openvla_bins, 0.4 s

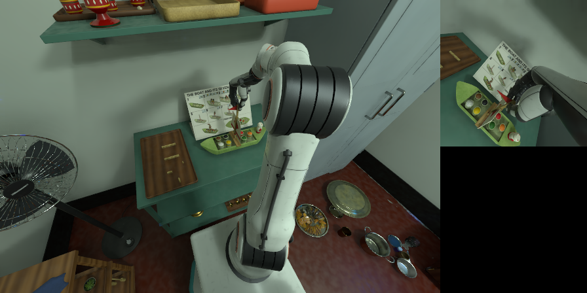R 93 -211 834, 3 66 75, -54 -62 57, 8, tips 22 51 176, 34 79 178, 9 80 178, -14 61 79, -31 60 72. Base. Camera 788, 0 -65 -76

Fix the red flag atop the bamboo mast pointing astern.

128 130 130 128 128 128 0 128 128 128 128 128 128 128 128 128 128 128 128 128 128 128 128 128 128
